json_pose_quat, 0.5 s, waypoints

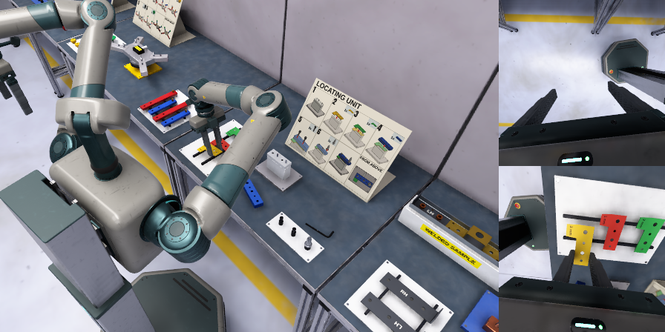R 505 80 63, -4 -21 -98, 98 -20 0, 36. L 78 572 315, 0 0 -100, 0 -100 0, 128. Base. Camera -199 -664 1069, 53 43 -73, 63 -78 0
{"right": {"position": [0.505, 0.080, 0.063], "rotation": [0.068, 0.771, 0.628, -0.083], "gripper": 0.036}, "left": {"position": [0.078, 0.572, 0.315], "rotation": [0.001, 1.000, 0.000, -0.001], "gripper": 0.128}, "base": [0.000, 0.000, 0.000]}

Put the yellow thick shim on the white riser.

{"right": {"position": [0.568, -0.083, 0.132], "rotation": [0.022, 0.771, 0.636, -0.028], "gripper": 0.026}, "left": {"position": [0.078, 0.571, 0.315]}}
